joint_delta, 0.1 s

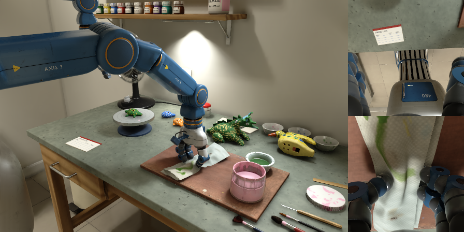R joints 11 74 -11 50 -14 52 -84, 612 -304 34, 0 -3 -100, 19 98 -3, 32, tips 0 -28 116, 15 26 117, -15 26 117. L joints -29 41 -16 86 -10 60 112, 514 51 298, 0 0 -100, 0 -100 0, 115, tips 0 72 116, 15 -71 117, -15 -71 117. Torso joints 253. Camera -23 -741 491, 72 59 -37, 63 -78 -1

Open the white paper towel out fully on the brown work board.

R501505500496500501500507t500498501i500505502m500505502 L501501500498500501499500
